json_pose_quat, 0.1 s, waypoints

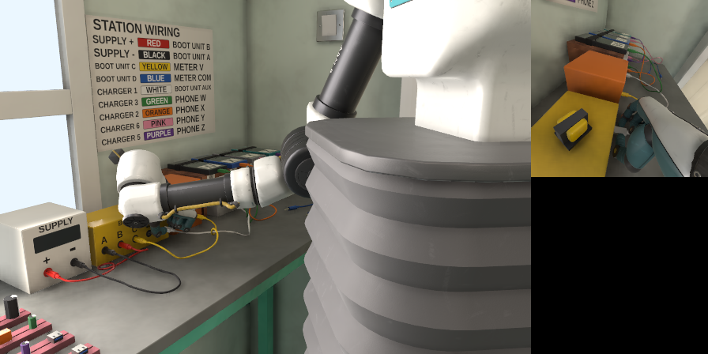R 377 -505 20, 23 -33 -92, -74 -67 6, 3, tips 14 34 105, 18 59 109, 7 45 63, -10 43 56, -22 42 50. Base. Camera 243 431 361, -9 -97 -23, -100 9 0
{"arm": {"position": [0.377, -0.505, 0.020], "rotation": [0.108, 0.898, -0.388, 0.174], "gripper": 0.003, "thumb": [0.014, 0.034, 0.105], "index": [0.018, 0.059, 0.109], "middle": [0.007, 0.045, 0.063], "ring": [-0.010, 0.043, 0.056], "little": [-0.022, 0.042, 0.050]}, "base": [0.000, 0.000, 0.000]}

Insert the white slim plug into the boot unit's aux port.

{"arm": {"position": [0.376, -0.504, 0.019], "rotation": [0.108, 0.899, -0.388, 0.173], "gripper": 0.007, "thumb": [0.014, 0.030, 0.106], "index": [0.019, 0.062, 0.108], "middle": [0.007, 0.044, 0.064], "little": [-0.022, 0.042, 0.051]}}
